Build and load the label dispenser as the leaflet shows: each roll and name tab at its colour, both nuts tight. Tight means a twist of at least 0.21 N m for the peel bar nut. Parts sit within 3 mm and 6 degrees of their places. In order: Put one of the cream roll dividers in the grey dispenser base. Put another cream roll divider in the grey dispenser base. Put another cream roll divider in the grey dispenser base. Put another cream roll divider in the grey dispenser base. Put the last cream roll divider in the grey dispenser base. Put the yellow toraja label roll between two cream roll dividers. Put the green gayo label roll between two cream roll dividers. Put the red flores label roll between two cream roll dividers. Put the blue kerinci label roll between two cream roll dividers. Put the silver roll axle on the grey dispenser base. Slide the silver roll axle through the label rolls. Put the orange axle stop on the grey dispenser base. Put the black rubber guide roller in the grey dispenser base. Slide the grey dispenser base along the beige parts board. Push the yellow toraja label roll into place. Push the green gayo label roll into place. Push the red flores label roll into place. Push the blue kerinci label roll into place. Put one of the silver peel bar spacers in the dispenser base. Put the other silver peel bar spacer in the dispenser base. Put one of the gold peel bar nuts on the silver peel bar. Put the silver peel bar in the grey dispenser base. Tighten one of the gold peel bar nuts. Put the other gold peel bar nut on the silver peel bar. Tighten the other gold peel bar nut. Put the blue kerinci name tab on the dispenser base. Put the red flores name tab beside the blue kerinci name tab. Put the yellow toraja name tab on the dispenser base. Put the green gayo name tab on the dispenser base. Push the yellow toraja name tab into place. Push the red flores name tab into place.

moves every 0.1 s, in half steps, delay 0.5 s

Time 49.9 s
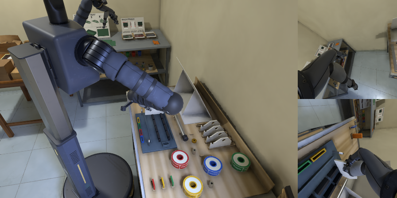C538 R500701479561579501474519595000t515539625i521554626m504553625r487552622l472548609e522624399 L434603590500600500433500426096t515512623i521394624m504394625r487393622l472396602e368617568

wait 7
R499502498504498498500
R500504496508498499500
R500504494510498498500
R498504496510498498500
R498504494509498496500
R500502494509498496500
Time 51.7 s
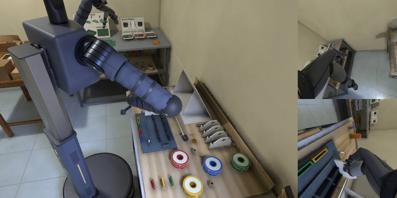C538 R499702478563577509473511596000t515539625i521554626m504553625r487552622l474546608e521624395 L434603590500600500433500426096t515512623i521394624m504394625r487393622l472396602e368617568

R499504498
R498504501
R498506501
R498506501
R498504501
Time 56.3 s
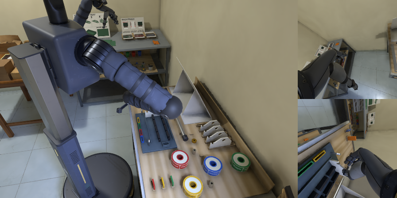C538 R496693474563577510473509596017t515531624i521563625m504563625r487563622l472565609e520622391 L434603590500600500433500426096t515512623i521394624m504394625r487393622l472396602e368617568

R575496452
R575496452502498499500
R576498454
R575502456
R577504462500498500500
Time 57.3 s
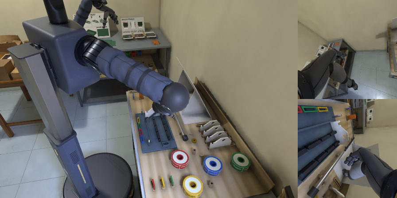C538 R535689451564576513471508595017t515531624i521563625m504563625r487563622l472565609e519592368 L434603590500600500433500426096t515512623i521394624m504394625r487393622l472396602e368617568

R568516498
R552512496e505516513
R546510496
R543506500
R537508496
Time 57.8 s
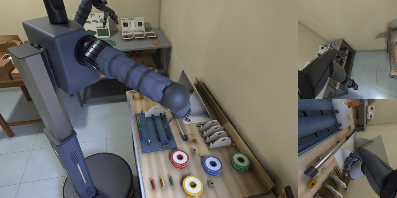C538 R557693448564576514470508595017t515531624i521563625m504563625r487563622l472565609e519592368 L434603590500600500433500426096t515512623i521394624m504394625r487393622l472396602e368617568

R528506495
R514504497
hold
hold
hold
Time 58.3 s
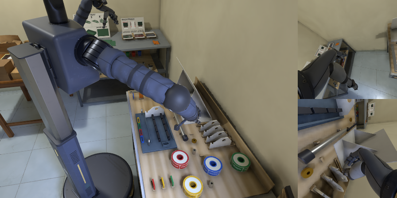C538 R570696447564576514470508595017t515531624i521563625m504563625r487563622l472565609e521597373 L434603590500600500433500426096t515512623i521394624m504394625r487393622l472396602e368617567

R500500500498500501500
R500500500
hold
R502502499
R507506501
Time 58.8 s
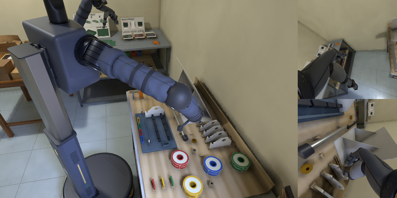C538 R573697446564576514470508595017t515531624i521563625m504563625r487563622l472565609e523597375 L434603590500600500433500426096t515512623i521394624m504394625r487393622l472396602e368617568

R512512504
R517518504
R523522504
R526526505
R524528505
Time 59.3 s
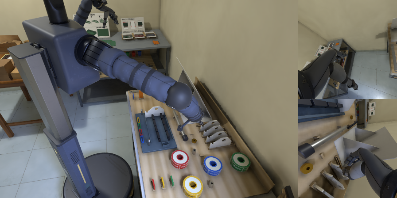C538 R574697446564576514470508595017t515531624i521563625m504563625r487563622l472565609e523596375 L434603590500600500433500426096t515512623i521394624m504394625r487393622l472396602e368617568

R522530506
R519528503
R514520503
R512510502
hold
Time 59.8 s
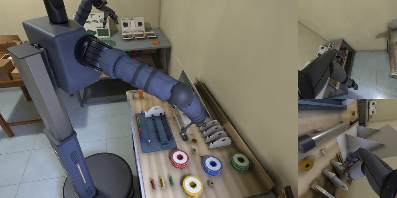C538 R579703447563576514470508595017t515531624i521563625m504563625r487563622l472565609e526600381 L434603590500600500433500426096t515512623i521394624m504394625r487393622l472396602e368617568

hold
hold
Rt500505500i500495500m500495500r500495500l500494500
hold
Rt500505500i500494500m500495500r500495500l500494500
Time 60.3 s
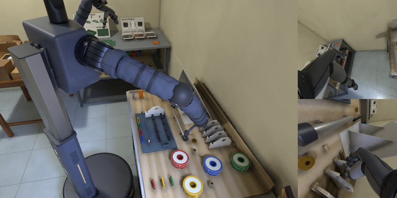C538 R583708448563576514470508595017t515531624i521563625m504563625r487563622l472565609e527604388 L434603590500600500433500426096t515512623i521394624m504394625r487393622l472396602e368617568

Rt500504500i500494500m500495500r500495500l500494500
Rt500504500i500494500m500495500r500495500l500494500
Rt500501500i500498500m500495500r500495500
Rt500505498i500495498m500499499r500494500l500496500
R500502500t501518493i499489496m500497498
Rt503530486i498483492m501494496
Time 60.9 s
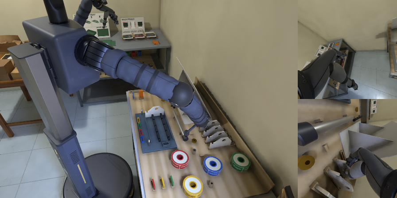C538 R583708448564576514470508595006t515536624i521557626m504558625r487558622l472558609e527604388 L434603590500600500433500426096t515512623i521394624m504394625r487393622l472396602e368617568

Rt504534483i498480491m501492496r501494497
hold
R500496500t504532484i501479491
R499490498
R496478500
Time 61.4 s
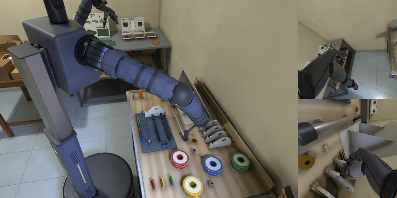C538 R583708448564576514470508595001t515538624i521555626m504553625r487551622l472551610e527605388 L434603590500600500433500426096t515512623i521394624m504394625r487393622l472396602e368617568

R489466500
R476456499502502499500
R461446494
R452450494
R452468498i500478490r501497499
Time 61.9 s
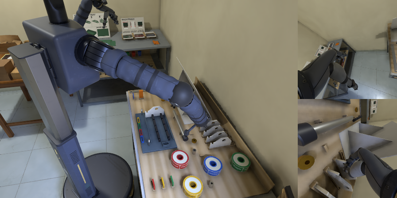C538 R583707448563576514470508595000t516539624i519555626m505553624r487550622l472551610e527604388 L434603590500600500433500426096t515512623i521394624m504394625r487393622l472396602e368617568

R453488502
R456494503
R461494505t501531484i497479490r501495498
R464496506e489502485
R464498508
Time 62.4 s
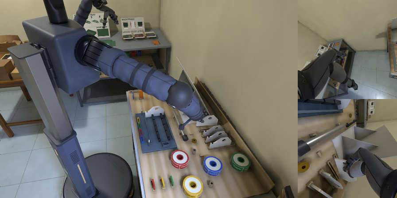C538 R574695447564576514471508595000t516540624i519555626m505553624r487548621l472551610e524596377 L434603590500600500433500426096t515512623i521394624m504394625r487393622l472396602e368617568

R464500506500498500500
R468498507
R461502505
R440500507
R419498507t500531484i498478489m500494497r501497498
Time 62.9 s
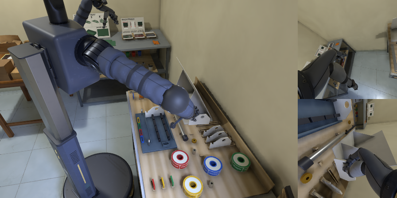C538 R564694448564576514470507595000t517539624i521555626m505552624r487549622l472551610e520596370 L434603590500600500433500426096t515512623i521394624m504394625r487393622l472396602e368617568

R409494509
R408494512
R411498519t500531484r501495498
R414502527
R416506532
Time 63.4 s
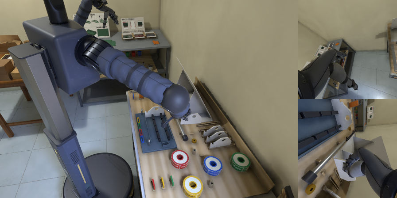C538 R551694450563576514470507595000t517539624i521555626m505552624r487548622l472551610e520595369 L434603590500600500433500426096t515512623i521394624m504394625r487393622l472396602e368617568

R417510534
R416508537e505550533
R416506537
R425506533
R439512525
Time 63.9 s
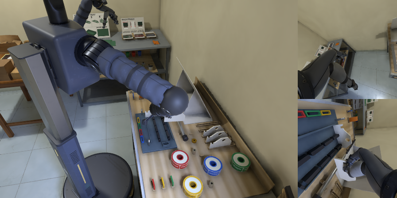C538 R527693455564576514470507595000t517540624i521555626m505553624r487548622l472551610e519597370 L434603590500600500433500426096t515512623i521394624m504394625r487393622l472396602e368617568

R465512514t499530484r501496498
R484510504
hold
R500502500
hold
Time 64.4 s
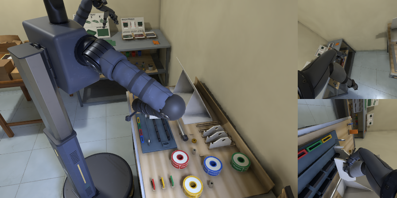C538 R506696464564576514470507595000t517540624i521555626m505553624r487548622l472551610e520610377 L434603590500600500433500426096t515512623i521394624m504394625r487393622l472396602e368617568

hold
hold
R500500500499498498500
R500500500497496499500
R501502497497492499500t498530485m500495498r501495497
R501502497497490499500
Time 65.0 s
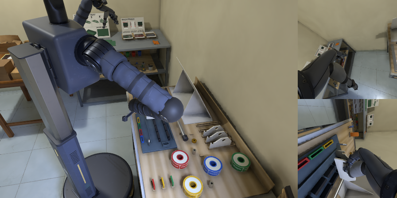C538 R502698465563576514470507595000t517540624i521555626m505553624r487549622l472551610e519615380 L434603590500600500433500426096t515512623i521394624m504394625r487393622l472396602e368617568

R500504496497490499500
R502504495497490499500
R503502497499492498500
R502500499499494498500
hold
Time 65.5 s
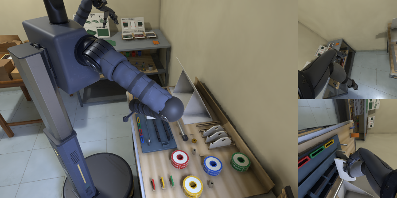C538 R503698465564576516466509594000t516540624i521555626m504553625r487549622l472551610e519615380 L434603590500600500433500426096t515512623i521394624m504394625r487393622l472396602e368617568

hold
hold
hold
hold
hold
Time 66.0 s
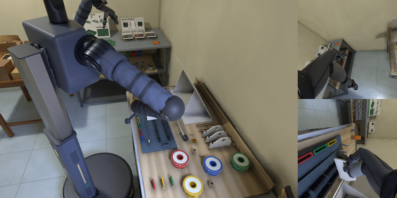C538 R503699465563575519459511591000t516540624i521555626m504553625r487549621l472551610e519613379 L434603590500600500433500426096t515512623i521394624m504394625r487393622l472396602e368617568

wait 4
Rt497530485
hold
R497500499
R496502500501500502500
hold
R500500500501500502500
R500500500
hold
hold
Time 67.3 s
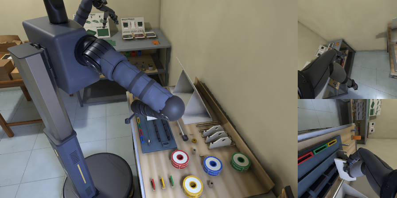C538 R503699464563575519459511591000t516539624i521555626m504553625r487549621l472551610e519613379 L434603590500600500433500426096t515512623i521394624m504394625r487393622l472396602e368617568

R497500499
R497502499
R500502500
R500502500
R500502500
R500504500
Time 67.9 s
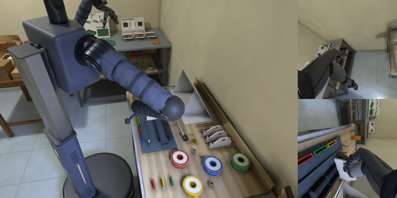C538 R502699465562576520459510591000t516539624i521555626m504553625r487549621l472551610e519613379 L434603590500600500433500426096t515512623i521394624m504394625r487393622l472396602e368617568

hold
R500500500
hold
R502500499
hold
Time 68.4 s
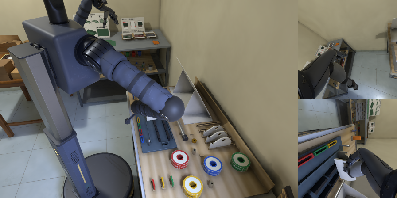C538 R502699465562576520459510591000t516539624i521555626m504553625r487549622l472551610e519613379 L434603590500600500433500426096t515512623i521394624m504394625r487393622l472396602e368617568

hold
hold
hold
hold
hold
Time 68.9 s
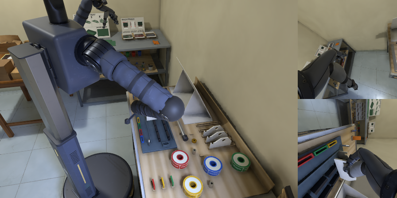C538 R502699465562576520459510591000t516539624i521555626m504553625r487549621l472551610e519613379 L434603590500600500433500426096t515512623i521394624m504394625r487393622l472396602e368617568

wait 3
R500500500497500499500
R499500503495502498500t497529486i498477489r502494497
R498502505492502497500
R496502506490504496500
R497500503t497530485i497480490
hold
R500500500
hold
hold
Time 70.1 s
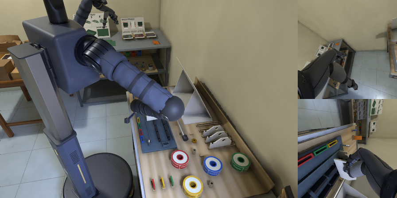C538 R502699465563576517460514591000t515539624i522554626m504553625r488549622l472551610e520614380 L434603590500600500433500426096t515512623i521394624m504394625r487393622l472396602e368617568

hold
R501502502
hold
hold
hold
